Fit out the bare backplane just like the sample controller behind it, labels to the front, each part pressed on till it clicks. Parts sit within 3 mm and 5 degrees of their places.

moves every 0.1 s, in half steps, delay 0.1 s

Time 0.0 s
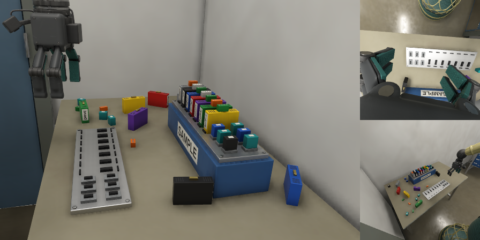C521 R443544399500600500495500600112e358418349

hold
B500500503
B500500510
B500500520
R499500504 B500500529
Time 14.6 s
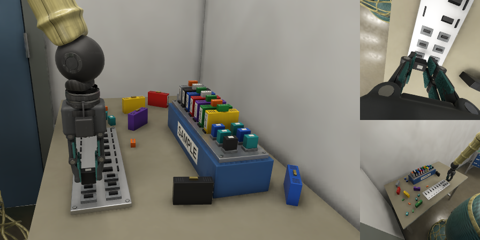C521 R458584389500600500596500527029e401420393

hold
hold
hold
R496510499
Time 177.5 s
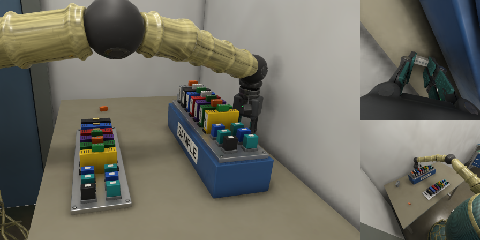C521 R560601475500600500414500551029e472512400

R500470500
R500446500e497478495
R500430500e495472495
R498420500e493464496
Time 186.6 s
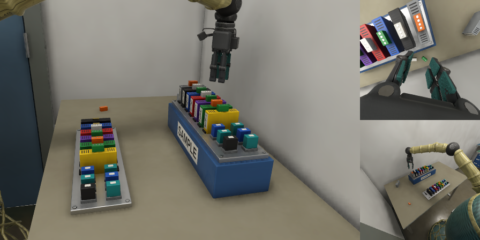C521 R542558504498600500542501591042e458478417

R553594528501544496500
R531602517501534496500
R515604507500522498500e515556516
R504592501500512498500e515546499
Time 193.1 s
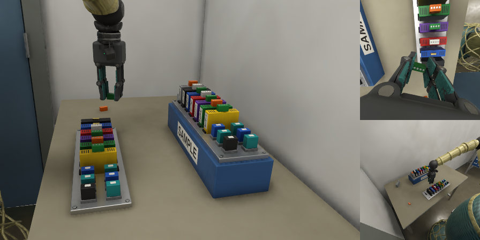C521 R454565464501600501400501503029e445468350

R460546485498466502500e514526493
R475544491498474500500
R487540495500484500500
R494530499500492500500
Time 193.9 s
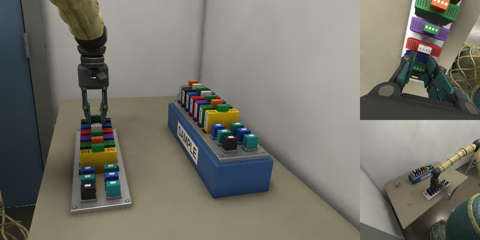C521 R444580460500600500404500473029e448475350

hold
hold
hold
R500504502
R500508502
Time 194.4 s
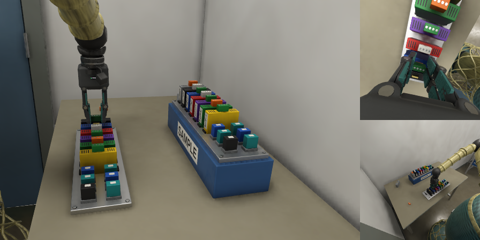C521 R444580460500600500404500473029e448475350

R500512500
R500512500
R498512500e507514497
R498512502e509514498
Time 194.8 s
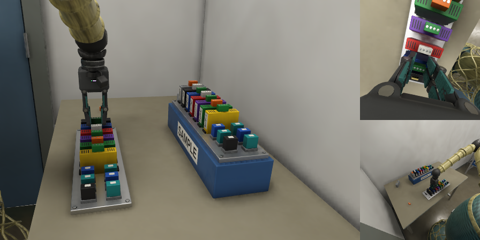C521 R444582460500600500404500473029e449475350

R500512500e506508501
R500514502e505504503
R498514502500500500500e503504503
Re503504503
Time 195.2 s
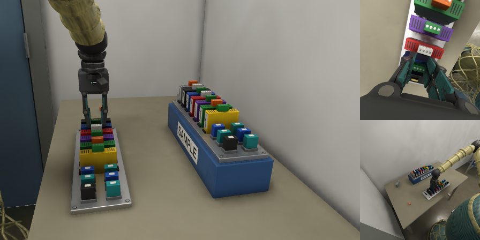C521 R444584460500600500404500473029e450477350

hold
hold
R500508502
R500502502500500500514
R500502502500500500513
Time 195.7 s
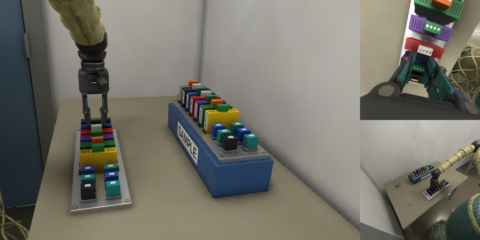C521 R444584460500600500404500473029e450477350

hold
R500500500
hold
R499498506
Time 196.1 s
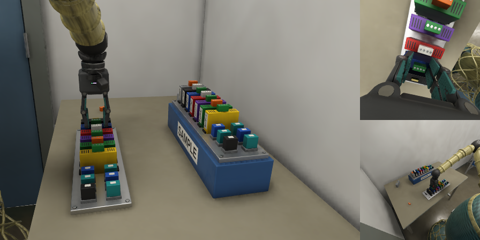C521 R444584460500600500404500473042e450477350

R497498512
R497508512
R499516506
R500500500
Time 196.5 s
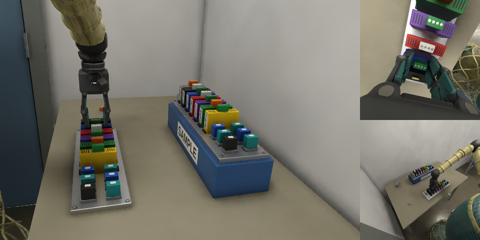C521 R444585462500600500404500473042e451476352

R500478498
R502460502e488490487
R503454507500496500500
R517472526500490500500
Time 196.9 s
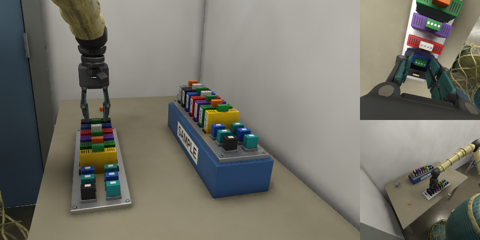C521 R444579462500600500404500472042e449475351

R532492548500486500500
R549500568500484500500e529510562
R558500580500482500500e535518573
R561500587500480500500
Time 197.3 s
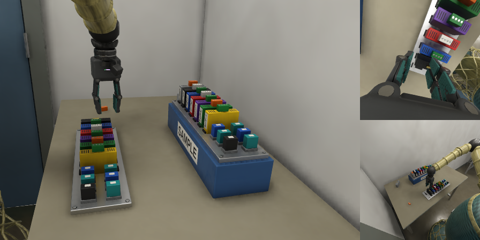C521 R452576473500600500407500462042e452475359

R562502591500480498500
R565502594500480498500e531524585
R568500593502480498500
R568502591502482498500
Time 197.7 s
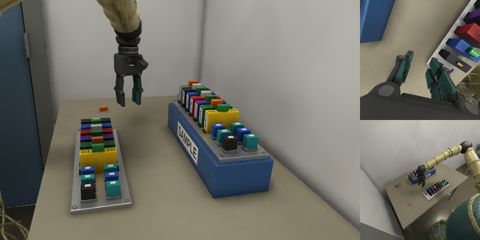C521 R466577493499600499414499449042e459479378

R566502590500482498500e520528584
R564504592500482498500e520536586
R564506592502482498500e514532585
R564504590502480498500e510532586
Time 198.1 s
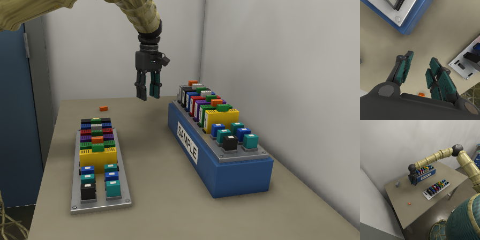C521 R480577513499600499422499437042e464485397

R565502588500480498500e507538588
R567504588500482498500e505542589
R568506591503482497500e500540594
R568506593503482497500e494544601
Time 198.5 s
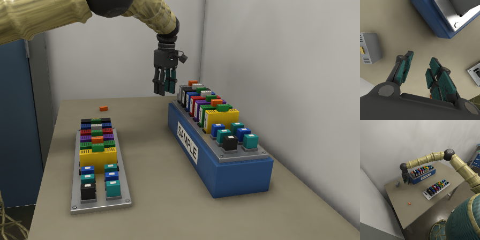C521 R494578533499600499432498427042e465494417

R568506593501480496500e489550608
R567508588501480496500e482552609
R560510581500482498500e475552605
R549510566500484498500
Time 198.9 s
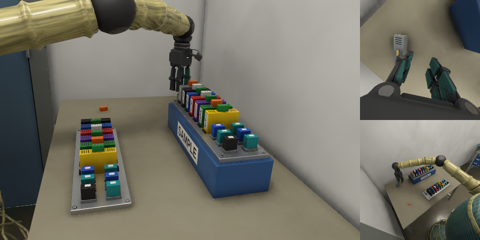C521 R508580552499600499444499417042e463505440

R537510555501484496500
R525510536501488496500
R514510519501492496500
hold
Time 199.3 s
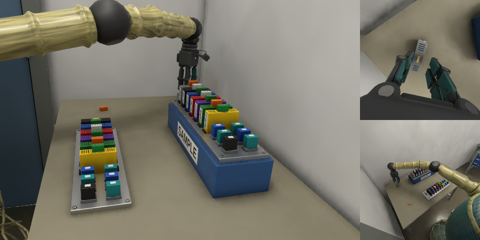C521 R515582563499600499452499412042e457514458

R502500502
hold
R500500500
R500502498
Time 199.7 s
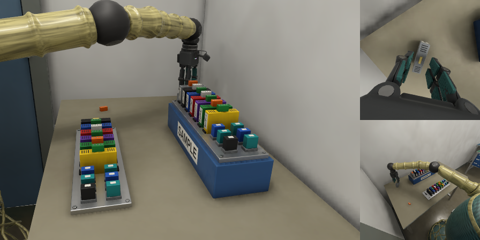C521 R516582563500600500453500412042e456515459

R502512498
R502524498
R502532500
R502532500
